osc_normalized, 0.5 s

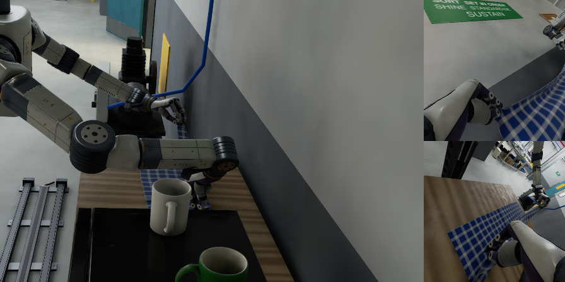R 615 -300 141, 16 0 -99, -45 89 -8, 0, tips 14 36 126, 24 47 125, 7 52 126, -10 43 56, -22 42 51. L 639 287 170, 63 -53 -58, -45 36 -82, 0, tips 16 -39 125, 25 -50 126, 4 -46 125, -10 -43 56, -22 -42 51. Base. Camera 337 -1546 860, 21 90 -38, 98 -18 12

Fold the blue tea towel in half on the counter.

[0.125, 0.003, 0.085, 0.020, -0.096, -0.097, 1.00, 0.000, 0.000, 0.000, 0.000, 0.000, 0.000, 0.000, 0.000, 0.000, 0.000, 0.000, 0.000, 0.000, 0.000, 0.000, 0.420, -0.024, 0.004, 0.067, 0.083, 0.053, 1.00, 0.000, 0.000, 0.000, 0.000, 0.000, 0.000, 0.000, 0.000, 0.000, 0.000, 0.000, 0.000, 0.000, 0.000, 0.000, 0.000, 0.000, 0.000]
